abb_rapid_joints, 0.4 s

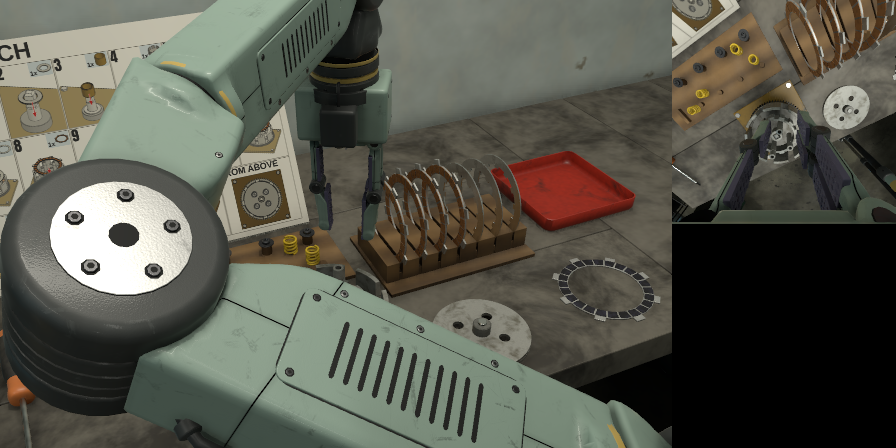R joints -57 113 75 106 63 97 -14, 666 -14 149, -1 0 -100, -64 -77 1, 33. Torso joints 565. Base. Camera 167 286 538, 71 -41 -57, -51 -86 -3
MoveAbsJ [-56.8,113.2,74.8,106.0,63.0,97.1,-14.4], vmax, fine, tool0;
g_MoveTo 32.9;
Set_torso [565.4];
Set_base [0.0,0.0,0.0];

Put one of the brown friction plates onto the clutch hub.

MoveAbsJ [-47.5,115.4,78.2,98.2,63.1,97.2,-29.9], vmax, fine, tool0;
g_MoveTo 17.9;
Set_base [-0.1,0.0,0.0];
